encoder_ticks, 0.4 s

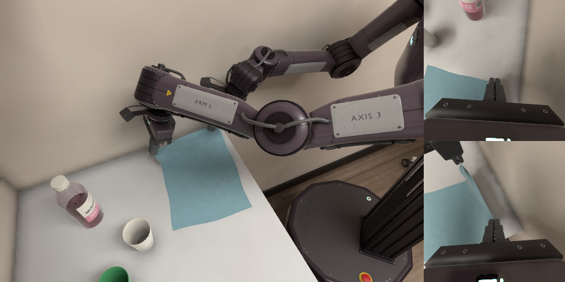R joints 35 -7 -41 76 -35 -79 54, 573 119 845, 45 15 -88, 40 -91 5, 2. L joints 67 16 -44 36 -72 -60 132, 700 263 845, 23 25 -94, 73 -68 0, 1. Torso joints 696. Camera 330 632 1445, 28 -58 -76, -93 -38 -5
2447,1966,1581,2912,1651,1152,2663,2,2813,2230,1546,2452,1232,1367,3547,1,696

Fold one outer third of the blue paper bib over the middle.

2443,1967,1583,2918,1649,1148,2663,0,2810,2232,1549,2460,1224,1363,3556,0,696
